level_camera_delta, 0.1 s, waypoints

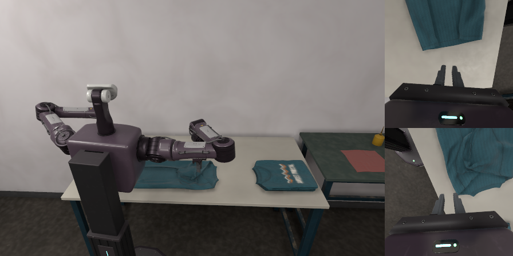R 17 940 1153, 0 100 0, 29 0 96, 22. L -563 940 1350, 0 100 1, -28 1 -96, 15. Base. Camera 1123, -1 50 87, 100 3 0

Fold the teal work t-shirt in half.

R499500499500499500500 L500500499500500500500 B467549450
